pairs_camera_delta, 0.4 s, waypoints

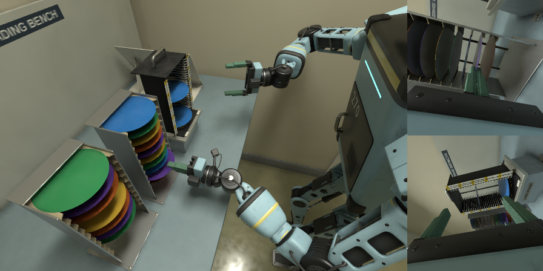R 96 -215 789, -100 8 -1, 5 68 73, 110. L -110 103 695, -95 -20 25, 5 68 73, 0. Base. Camera 694, -4 -68 -73

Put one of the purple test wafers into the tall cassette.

R: position x=+0 y=+0 z=+0 | L: position x=+115 y=+16 z=-24 rotation rx=+0.0 ry=-0.1 rz=+0.1
